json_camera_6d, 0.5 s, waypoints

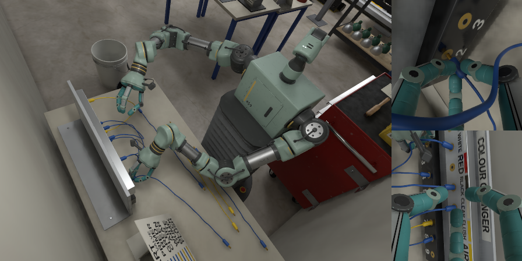R -272 -78 877, -31 95 -3, -79 -28 -54, 26, tips 0 -21 147, 18 10 147, -19 11 146. L -255 191 945, -62 75 23, -30 -50 81, 9, tips 0 14 146, 8 -5 145, -11 -9 146. Base. Camera 1018, 20 -53 -83
{"right": {"position": [-0.272, -0.078, 0.877], "rotation": [0.521, 0.149, -0.841, -0.794, -0.278, -0.541], "gripper": 0.026, "thumb": [0.000, -0.021, 0.147], "index": [0.018, 0.010, 0.147], "middle": [-0.019, 0.011, 0.146]}, "left": {"position": [-0.255, 0.191, 0.945], "rotation": [-0.722, -0.437, -0.537, -0.299, -0.504, 0.810], "gripper": 0.009, "thumb": [0.000, 0.014, 0.146], "index": [0.008, -0.005, 0.145], "middle": [-0.011, -0.009, 0.146]}, "base": [0.000, 0.000, 0.000]}

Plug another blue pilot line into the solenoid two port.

{"right": {"position": [-0.272, -0.078, 0.877], "rotation": [0.521, 0.149, -0.841, -0.794, -0.278, -0.541], "gripper": 0.027, "thumb": [0.000, -0.021, 0.147], "index": [0.018, 0.011, 0.146], "middle": [-0.019, 0.011, 0.147]}, "left": {"position": [-0.258, 0.192, 0.944], "rotation": [-0.720, -0.439, -0.537, -0.300, -0.500, 0.812], "gripper": 0.000, "thumb": [0.000, 0.010, 0.145], "index": [0.007, -0.004, 0.144], "middle": [-0.008, -0.004, 0.144]}, "base": [0.000, 0.000, 0.000]}
